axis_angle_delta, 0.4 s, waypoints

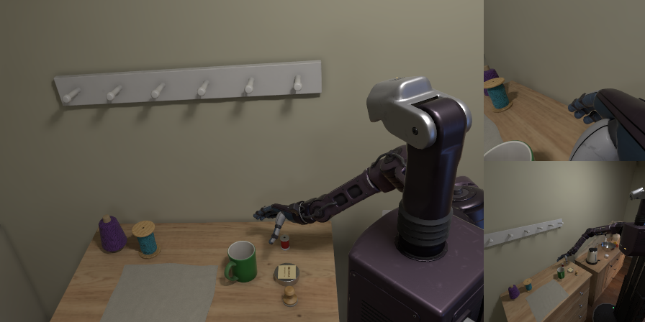R 628 -174 130, 29 71 -65, 94 -33 6, 81, tips 13 -18 100, 17 96 100, 4 97 102, -11 97 99, -24 94 81. Camera -202 457 1059, 68 -48 -55, -63 -77 -11

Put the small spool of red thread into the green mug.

position: 0.8 -3.9 0.0; rotation: -0.90 0.30 0.31 22.3; thumb: 0.0 0.0 0.0; index: 0.0 0.0 0.0; ring: 0.0 0.1 0.0; little: 0.0 0.0 0.0
